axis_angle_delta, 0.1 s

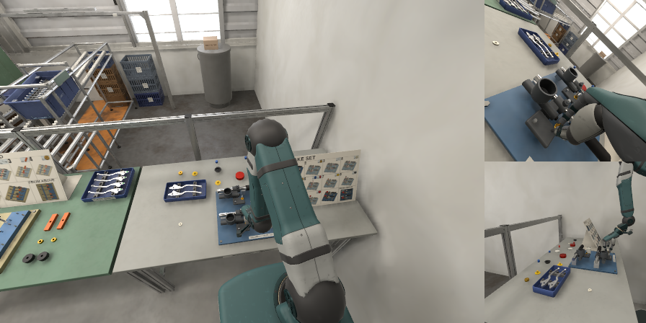R 423 57 94, 0 0 -100, 99 11 0, 0, tips 16 37 124, 16 57 126, 7 44 68. Base. Head -11 47. Camera 18 158 954, 67 -13 -73, -19 -98 0

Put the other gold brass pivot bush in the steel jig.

position: 0.1 0.0 -0.6; rotation: 0.80 -0.24 0.56 0.1; thumb: 0.0 0.6 -0.2; index: 0.1 -0.6 -0.2; middle: 0.0 0.0 0.0
base: 0.0 0.0 0.0
